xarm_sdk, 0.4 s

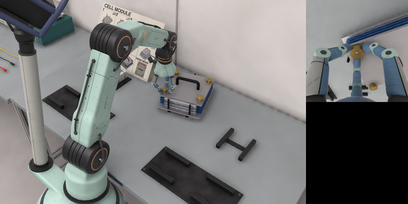R 456 58 94, 0 0 -100, 83 -56 0, 28, tips 0 -22 147, 19 11 147, -19 11 147. Base. Camera -404 -634 991, 56 50 -66, 65 -76 -2
arm.set_servo_cartesian([456.2, 58.2, 94.3, 179.9, 0.1, 55.8])
arm.set_gripper_position(168)
arm.move_thumb(0.0, -22.2, 146.8)
arm.move_index(18.9, 11.1, 147.2)
arm.move_middle(-19.1, 10.9, 147.0)
base.move(0.0, 0.0, 0.0)

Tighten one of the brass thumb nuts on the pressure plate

arm.set_servo_cartesian([456.1, 58.2, 94.4, 179.9, 0.1, 55.8])
arm.set_gripper_position(47)
arm.move_thumb(0.0, -0.1, 136.2)
arm.move_index(-7.4, -4.4, 130.5)
arm.move_middle(7.4, -4.1, 130.3)
